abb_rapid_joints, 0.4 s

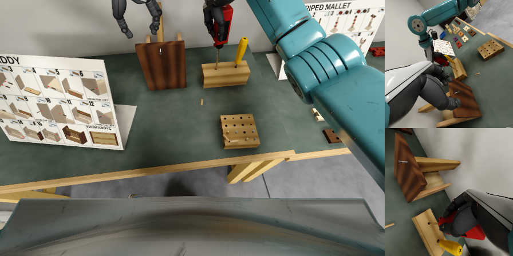R joints 77 1 -39 52 33 -86 2, 651 -75 1024, -11 -17 -98, 88 44 -18, 24, tips 12 23 124, 21 51 119, 4 74 125. L joints 110 40 -98 88 112 -56 -27, 553 132 1099, 8 3 -100, -36 93 0, 47, tips 15 -15 124, 21 -77 125, 4 -78 125. Torso joints 327. Base. Head 0 62. Camera 126 0 1364, 47 0 -88, 0 -100 0
T_ROB_R: MoveAbsJ [77.2,0.6,-38.8,52.3,32.8,-86.0,1.6], vmax, fine, tool0;
T_ROB_R: g_MoveTo 23.9;
T_ROB_R: Set_thumb [12.2,23.5,123.9];
T_ROB_R: Set_index [20.5,50.5,119.2];
T_ROB_R: Set_middle [3.9,74.2,125.1];
T_ROB_L: MoveAbsJ [110.2,40.0,-98.0,87.6,111.7,-55.8,-26.9], vmax, fine, tool0;
T_ROB_L: g_MoveTo 47.1;
T_ROB_L: Set_thumb [14.7,-15.3,124.4];
T_ROB_L: Set_index [21.4,-77.1,125.4];
T_ROB_L: Set_middle [4.5,-77.7,124.9];
Set_torso [327.3];
Set_base [0.0,0.0,0.0];
Set_head [0.0,62.1];

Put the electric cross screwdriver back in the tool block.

T_ROB_R: MoveAbsJ [77.3,0.2,-39.0,51.3,32.5,-85.1,1.3], vmax, fine, tool0;
T_ROB_R: g_MoveTo 9.2;
T_ROB_R: Set_thumb [16.2,57.3,111.7];
T_ROB_R: Set_index [19.8,45.6,116.5];
T_ROB_R: Set_middle [4.8,57.4,119.7];
T_ROB_L: Set_thumb [14.8,-15.4,124.5];
T_ROB_L: Set_index [21.8,-76.8,125.9];
T_ROB_L: Set_middle [4.5,-77.8,124.9];
Set_base [0.2,0.2,0.0];
